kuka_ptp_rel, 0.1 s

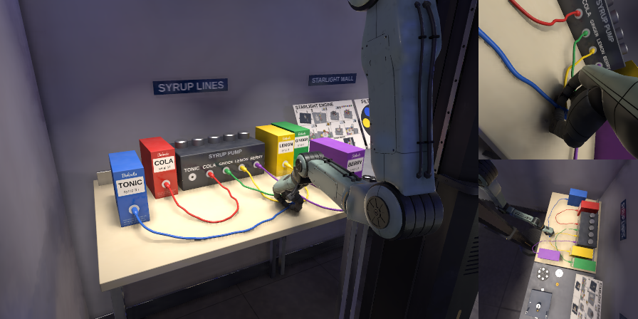R joints 88 -23 113 -2 -48 -30, 81 -361 850, -34 -17 -93, 44 -90 1, 0, tips 23 44 127, 26 66 128, 8 53 76, -14 51 68. Torso joints 780. Base. Camera 454 521 1364, -19 -92 -33, -98 21 -1

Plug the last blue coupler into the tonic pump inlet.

PTP_REL {A1 -1.02, A2 0.25, A3 1.46, A4 -0.80, A5 -2.41, A6 1.20}
